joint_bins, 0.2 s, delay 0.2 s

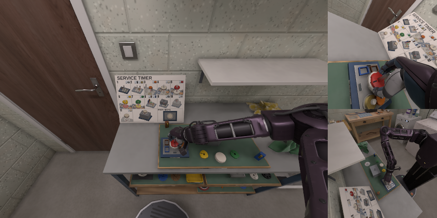R joints 96 28 -123 120 40 -38 66, 415 29 69, 0 0 -100, 58 81 0, 34, tips 12 13 104, 20 61 105, 6 59 106, -9 36 47, -18 35 43. Torso joints 709. Base. Camera 131 18 574, 69 17 -70, 23 -97 0

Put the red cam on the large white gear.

129 128 130 129 129 125 131 198 128 121 128 128 137 128 127 140 127 128 128 130 128 127 130 128 128 128 128
